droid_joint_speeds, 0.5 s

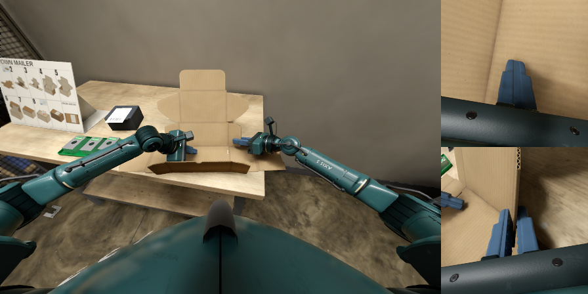R joints 39 41 -55 92 -80 25 -36, 549 -69 39, 48 81 -33, 79 -56 -24, 8. L joints 46 45 -61 108 54 -55 138, 507 110 17, 45 -45 -77, -86 0 -51, 0. Torso joints 342. Base. Head 0 47. Camera 107 -1 470, 68 0 -73, 0 -100 0

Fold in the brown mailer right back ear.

[-0.30, -0.15, 0.35, -0.13, 0.39, 0.16, -1.05, 1.00, 0.00, 0.00, 0.00, -0.01, 0.00, 0.00, 0.00, 0.95, 0.000, 0.000, 0.000, 0.000, 0.00, 0.00]
